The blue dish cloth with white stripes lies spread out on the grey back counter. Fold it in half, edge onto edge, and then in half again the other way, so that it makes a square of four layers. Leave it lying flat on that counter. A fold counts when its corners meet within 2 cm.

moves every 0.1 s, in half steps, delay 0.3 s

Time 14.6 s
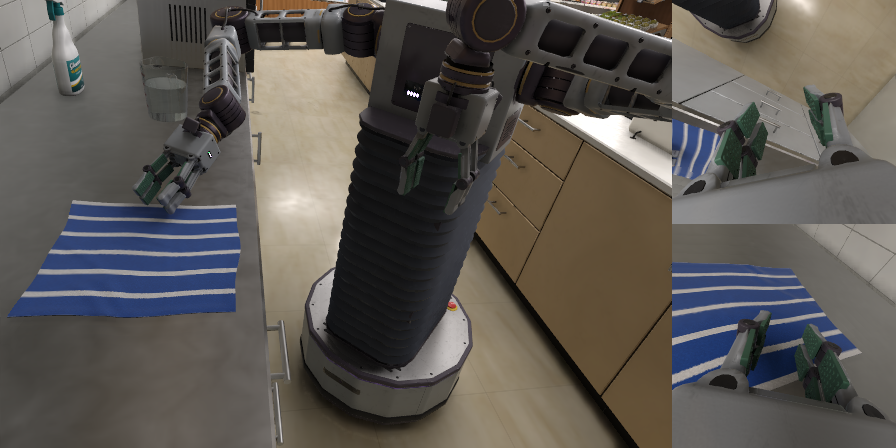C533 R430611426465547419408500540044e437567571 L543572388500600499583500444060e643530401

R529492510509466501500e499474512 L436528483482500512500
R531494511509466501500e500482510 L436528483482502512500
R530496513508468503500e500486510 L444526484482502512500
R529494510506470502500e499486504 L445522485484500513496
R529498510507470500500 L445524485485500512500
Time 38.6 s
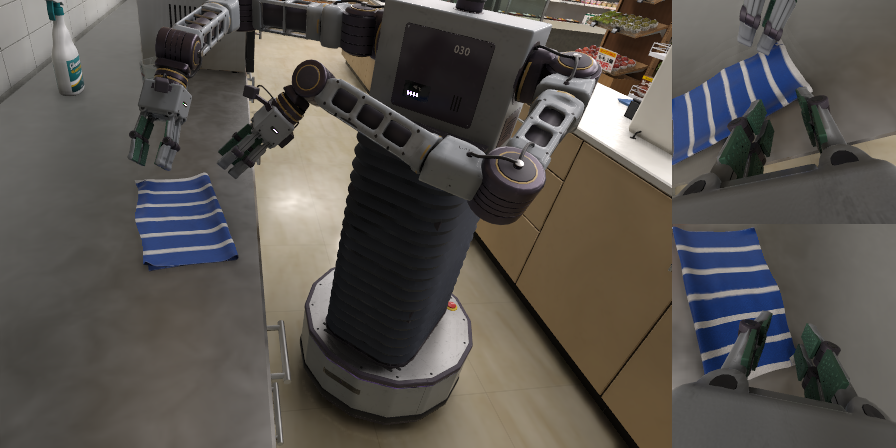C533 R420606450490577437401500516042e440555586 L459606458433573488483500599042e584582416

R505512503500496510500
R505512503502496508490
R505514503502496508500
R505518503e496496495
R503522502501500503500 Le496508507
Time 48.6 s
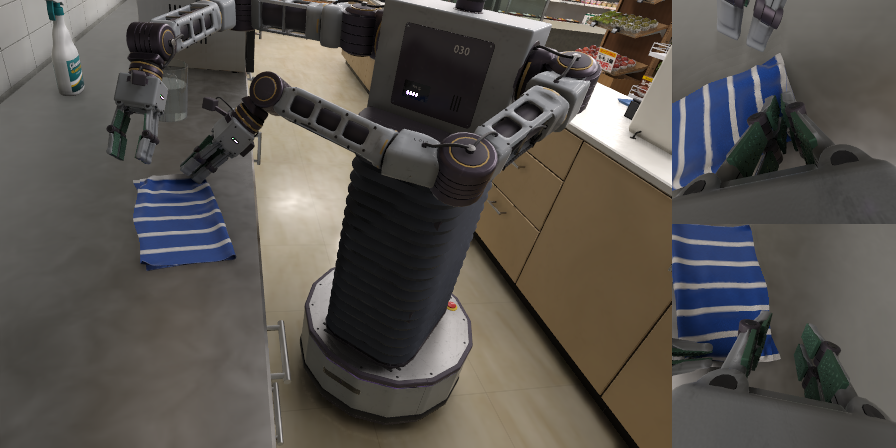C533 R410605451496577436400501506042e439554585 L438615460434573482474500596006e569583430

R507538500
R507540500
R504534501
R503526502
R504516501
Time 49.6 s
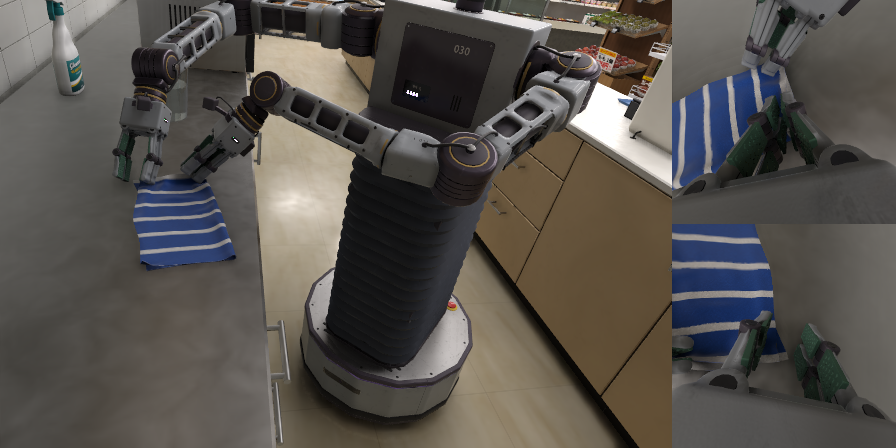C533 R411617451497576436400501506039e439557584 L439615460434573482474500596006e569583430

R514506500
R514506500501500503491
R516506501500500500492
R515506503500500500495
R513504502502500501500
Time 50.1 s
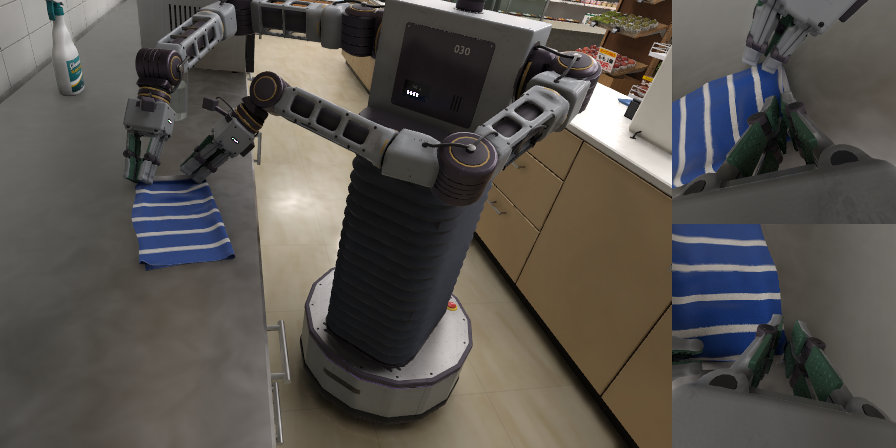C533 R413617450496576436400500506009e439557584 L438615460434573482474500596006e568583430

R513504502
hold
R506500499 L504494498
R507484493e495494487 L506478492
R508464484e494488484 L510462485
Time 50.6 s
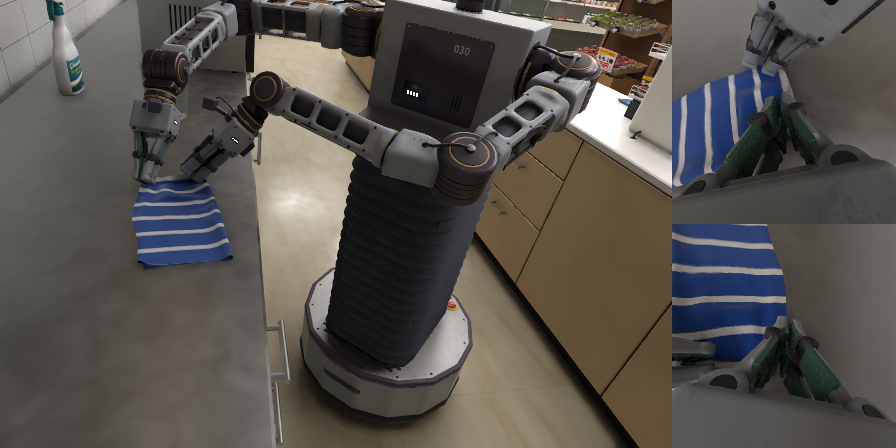C533 R416617450496576436400500506003e439557585 L438615460434573482474500596006e568583430

R510440478 L513448480
R511434476 L513442477
R509442480 L511450481
R507460486 L507464486
R506476492 L504480493
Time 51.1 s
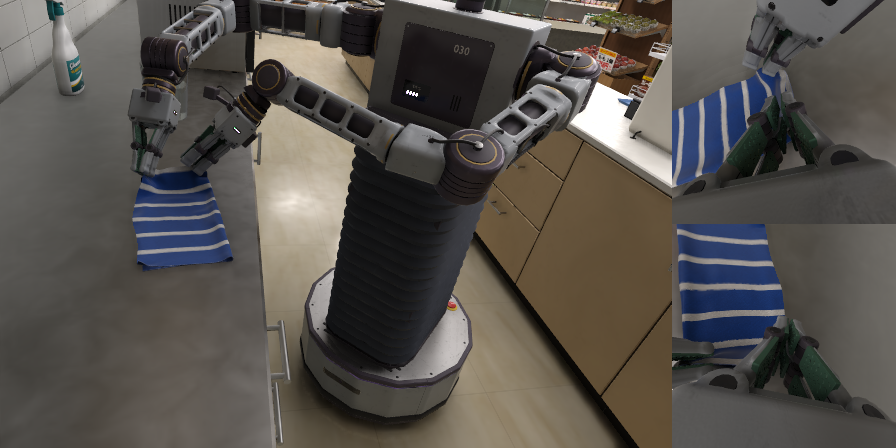C533 R417607446496577436400500506003e438554582 L441606455434573482474500596006e570579426

hold
hold
hold
R504490493 L508490491503500502500
R510482482 L512482479508500503500
R515472467 L517472461513500506500
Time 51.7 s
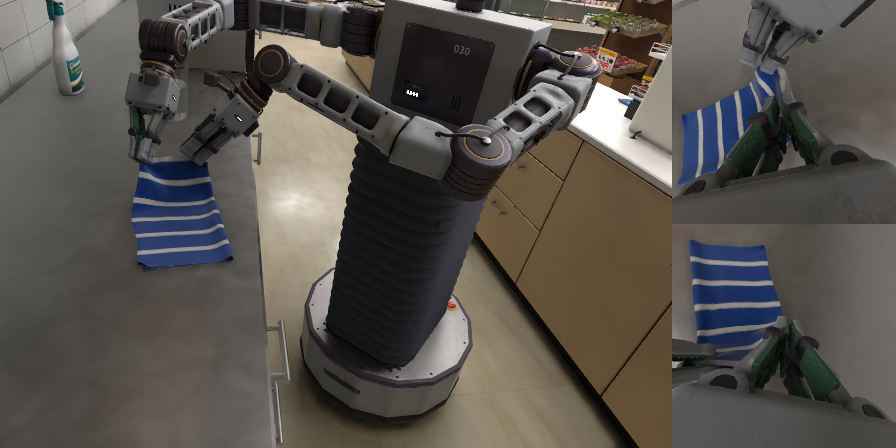C533 R418602444496577436400500506003e438553580 L441601454434573482474500596006e571577425

R520462453 L522464450519500508500
R523454441 L528456434525500510500
R526452433 L533456423528500512500
R529464428 L534468417532500514495
R529480428e497488423 L534484417532500514500
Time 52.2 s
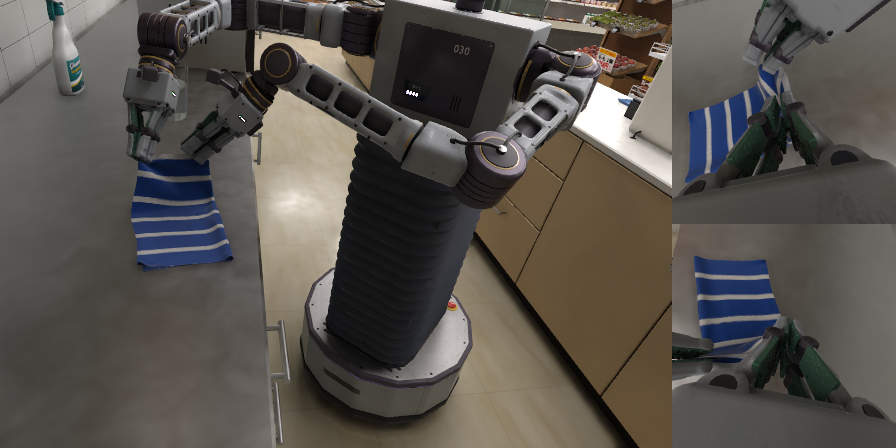C533 R421595435496577436400500506003e436552570 L445595444431571491474487596006e580579418

R529502428 L534504417530500513500
R527522431 L532524420527500514500
R525538437 L529542428525500512500
R522548442 L528552437522500510500
R520552449 L528554441519500508500
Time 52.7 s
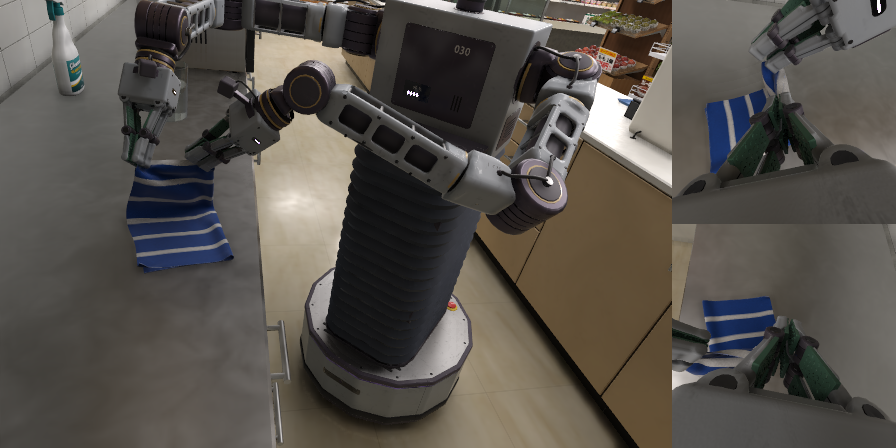C533 R428591415496577436400500506003e435550551 L454591421422562510477457588002e596588412

R520550453 L524552446514498507500
R517542461 L520544456513500506500
R514534468 L516534465509500504500
R511522481 L514522476506500502500
R508512488 L510512485503500502500
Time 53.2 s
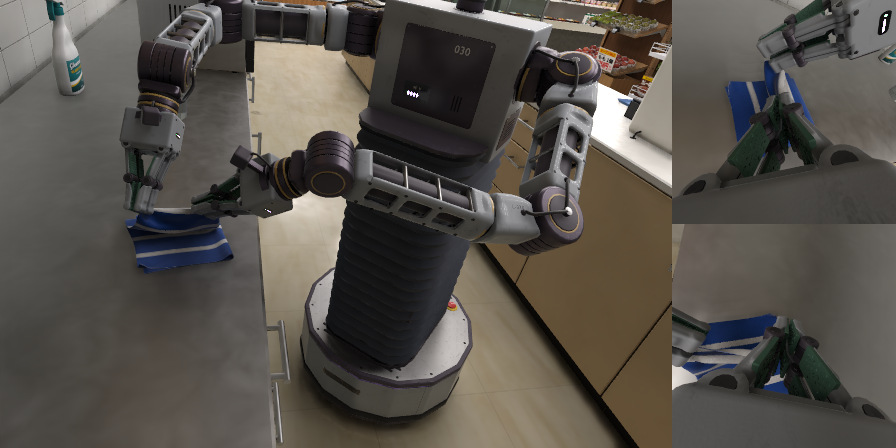C533 R433603401496577436400500506003e437554538 L460604405418553520481441579002e604596413

R505504496 L506504494502500501500
L504500501
hold
hold
R503496495 L506496499
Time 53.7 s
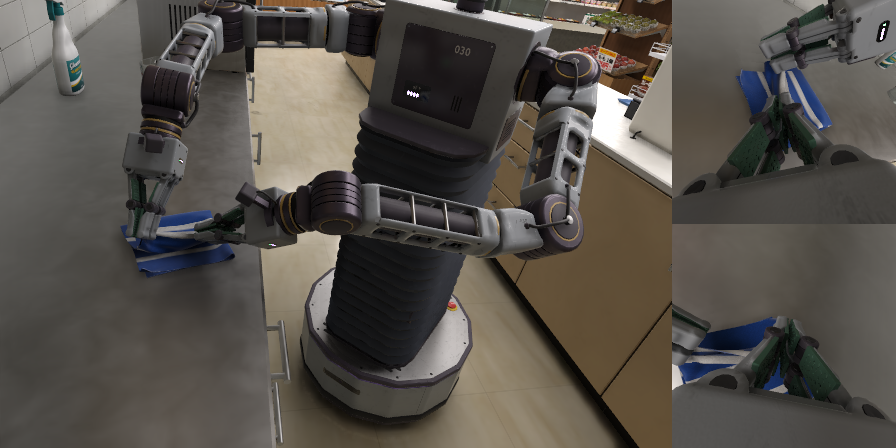C533 R435610395496577436400500506003e438557533 L462611399416550523483436575002e606599414

R507496490 L508496496
R510496485 L510496492
R511496483 L511498491
R512496486 L510496492
R508498491 L508496496
R505496496
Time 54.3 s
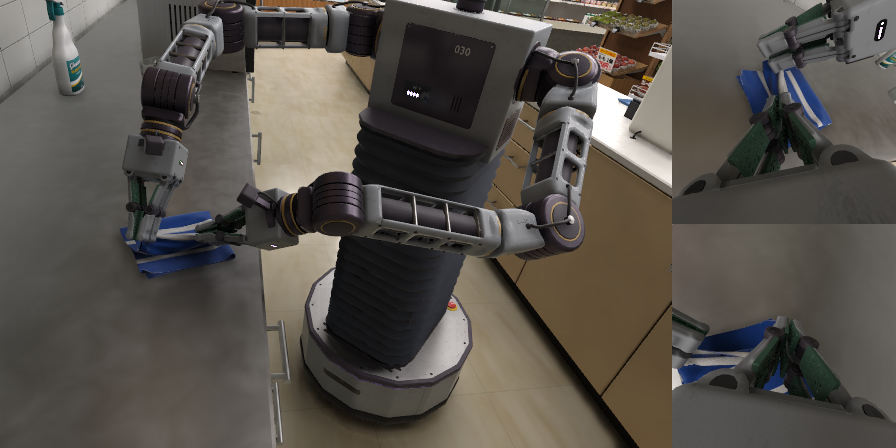C533 R436610393496577436400500506003e439557531 L463611398417550523483437575002e607599414

R503496499
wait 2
R503496502
R505496503500500500506 L506496502500500500510
L506496502500500500507
R506496502500500500517 L506496502500500500519
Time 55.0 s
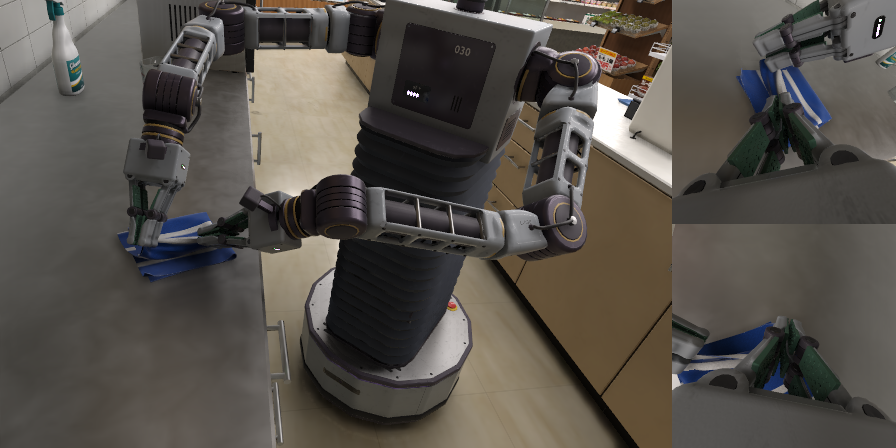C533 R437610390496577436400500506003e440557528 L464611397417550523483437575002e607599414

R508498498 L507496500
R508496496499500502513 L508494496500500500520
R507490493 L512488493
R509480487500500500508e507488478 L517480492500500500508
R511470483 L524472492
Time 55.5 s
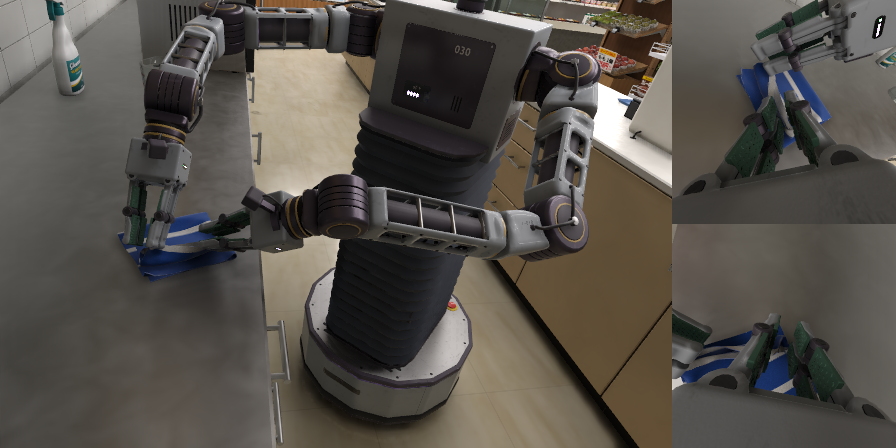C533 R438610391496577436400501507022e440557528 L465611397417550523483437575021e608599414

R511464483500500500504 L524468492500500500503
R508468488 L519468496
R504474493 L514476500
R503484499 L508486503
hold
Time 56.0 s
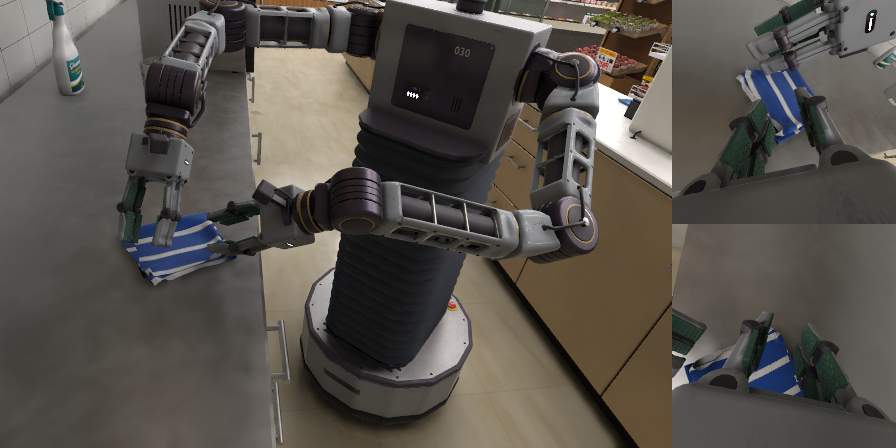C533 R440605387496577436400500507040e441554525 L469605394417550523483437575040e612598412

hold
L502496501
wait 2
R493498507500494500500
R483500515500490500500
R465504527500482500500
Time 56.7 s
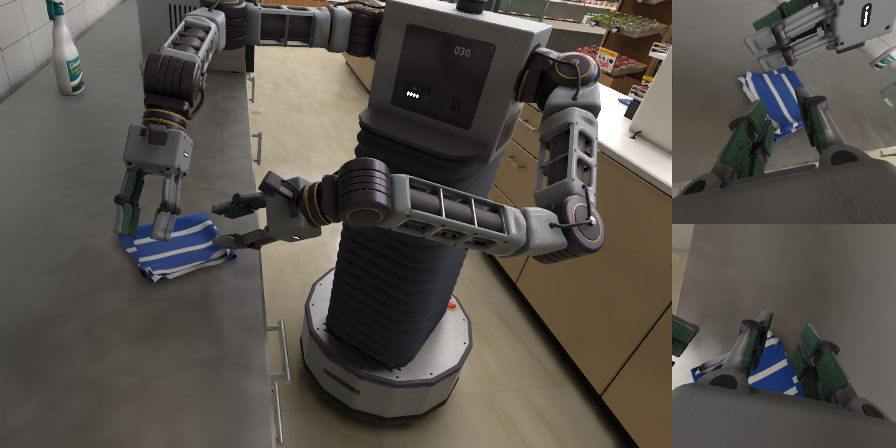C533 R440602386496577436400500507040e441553524 L471603394417550523483437575040e613597411

R451506537500476500500
R442506543500472500500
R442508543500470500500
R446508541500472500500
R450506538499474502500
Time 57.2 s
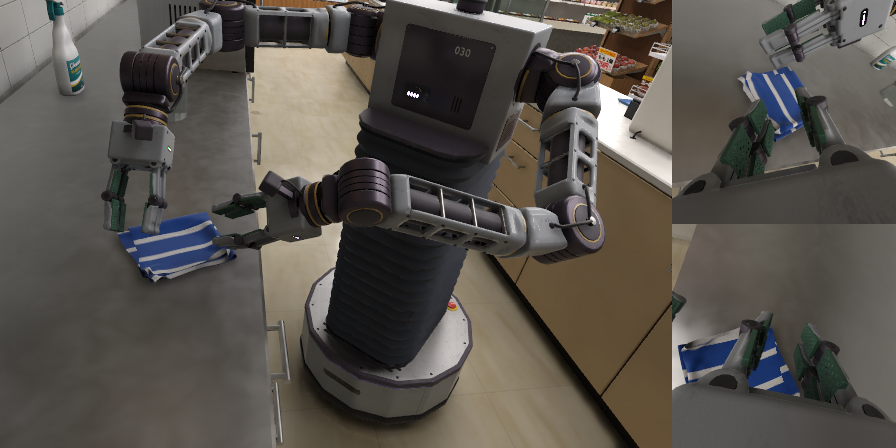C533 R433603391504577436400500493040e440556529 L471603394417550523483437575040e613597411

R463504530499478502500
R478500519500486500500
R492498509500494500500
hold
hold
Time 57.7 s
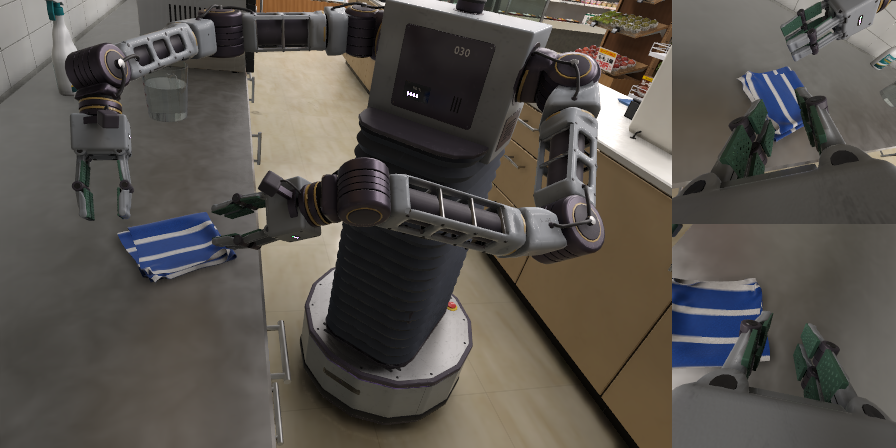C533 R418606401520577439405500469040e439561533 L471603394417550523483437575040e613597411

hold
R504508498
R506520494
R509530494
R508532496
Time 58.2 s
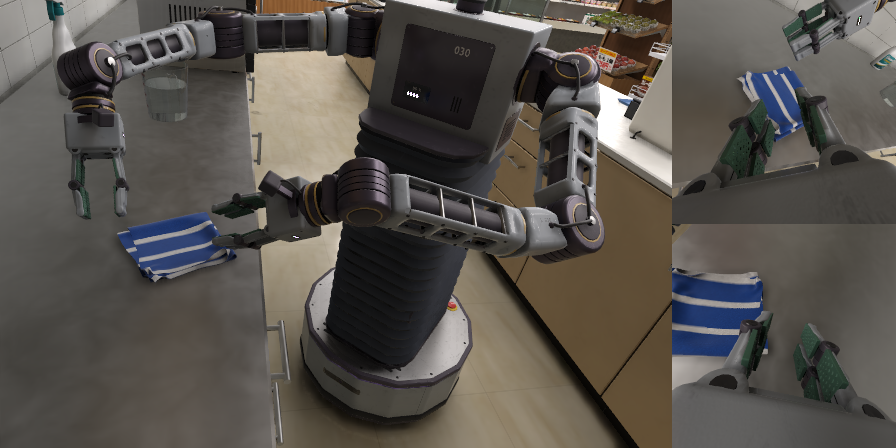C533 R417606402522576439406500466040e439561533 L471603394417550523483437575040e613597411

R504526501
R502518504
R499510509
R498502511
R498496511
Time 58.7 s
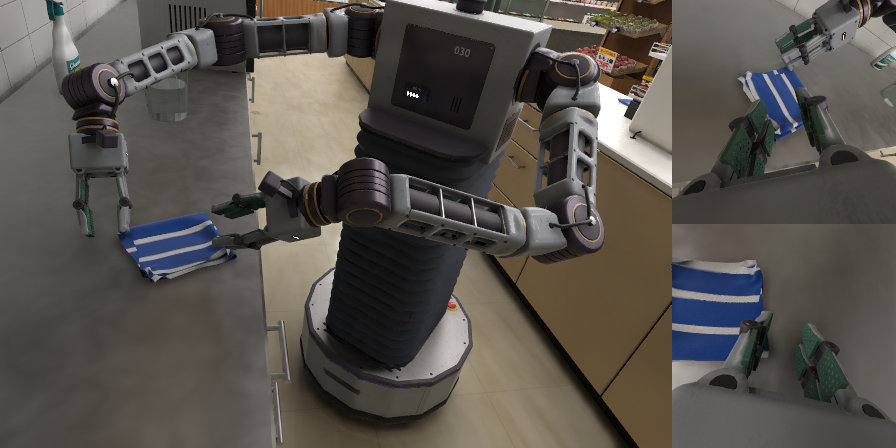C533 R417615401522577440406500466040e439565531 L471603394417550523483437575040e613597411

R499496509
R498490506
R501484503
R503466502
R503454502
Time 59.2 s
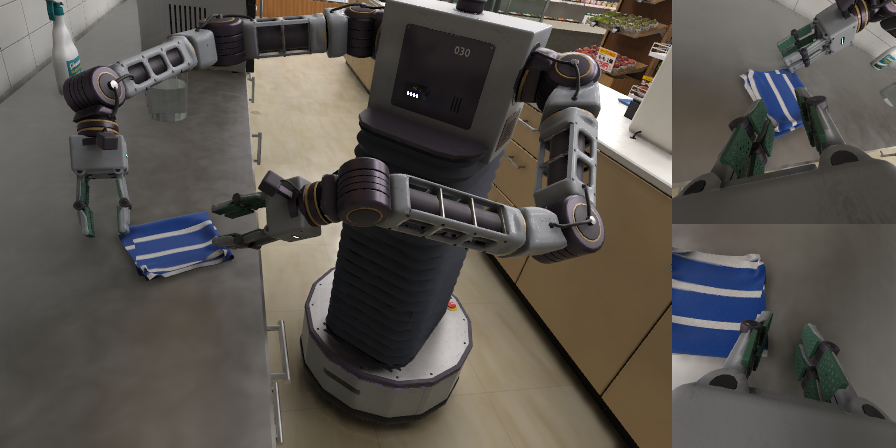C533 R416616403522577439406500466040e439566533 L471603394417550523483437575040e613597411

R502456501
R504466501
R503480499
R502492501
hold
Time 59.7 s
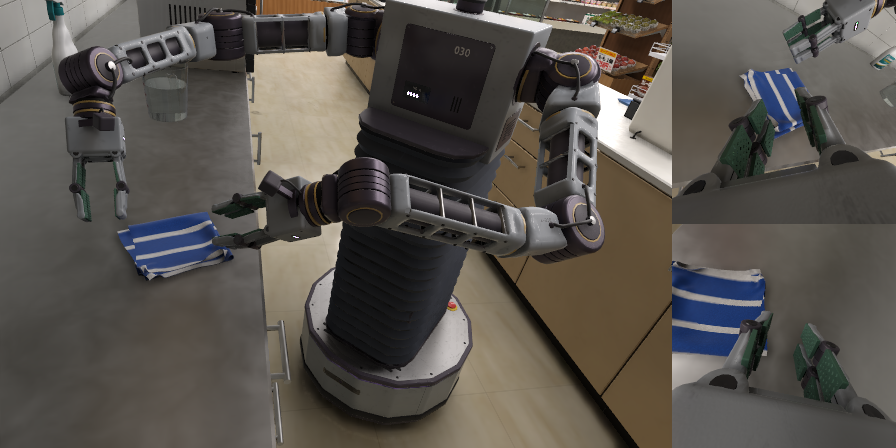C533 R416607404522577439406500466040e438562534 L471603394417550523483437575040e613597411

hold
R504496501 L503498502496498499500
R504498501500498500500 L503498502488496497500
R506500499499496502500 L502500504480494491500
R506502499499496504500 L502500504472492488500
R507502500501496503500 L504502505469490489500
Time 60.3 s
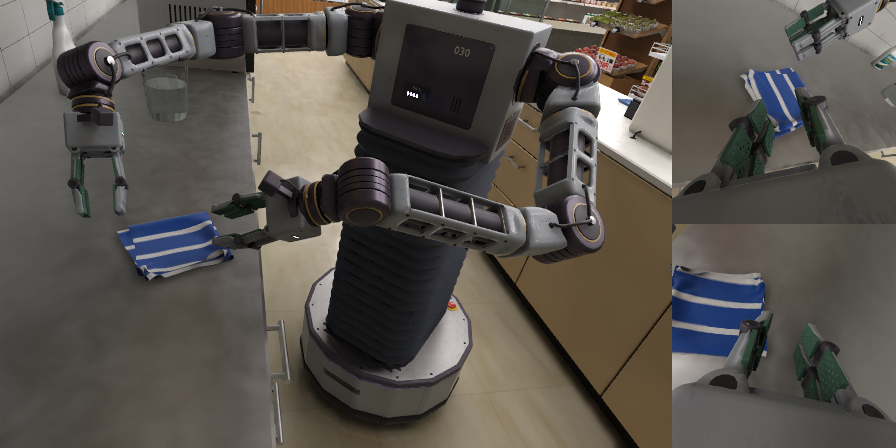C533 R416606404522577440406500466040e439562534 L471603395417552521481439577040e613596410

R507500500499496502500 L506502506469490489500
R506502499499494502500 L504502508468490486500
R504502501498494503500 L503500507468488486500
R506502499498496503500 L501502506467490488500
R506502499501496503500 L504502505467490488500
